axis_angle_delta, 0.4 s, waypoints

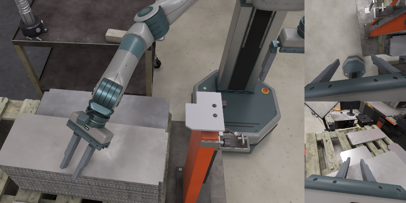R 851 -741 386, 56 -43 -71, -56 -83 6, 40. L 593 -115 547, 0 0 -100, 0 -100 0, 128. Camera 1197 -477 1195, -60 -4 -80, -6 100 0

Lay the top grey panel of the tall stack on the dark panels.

right position: -0.2 0.0 -1.8
left position: 0.0 0.0 0.0; rotation: -0.68 -0.73 0.07 0.1
